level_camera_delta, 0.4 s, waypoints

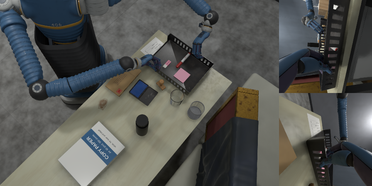R 100 1437 749, 61 76 -20, 51 -19 84, 0, tips 15 38 144, 22 52 142, 5 52 142, -11 52 138. L 388 1441 846, 22 76 -61, 83 18 53, 0, tips 16 -40 144, 24 -55 142, 6 -53 142, -10 -52 137. Camera 1486, 0 93 38, 100 0 0

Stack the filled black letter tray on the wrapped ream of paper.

R501478499500501501500t503530493i497483492m500491495r501494497 L499478500t503470493i497516493m499510495r500504498
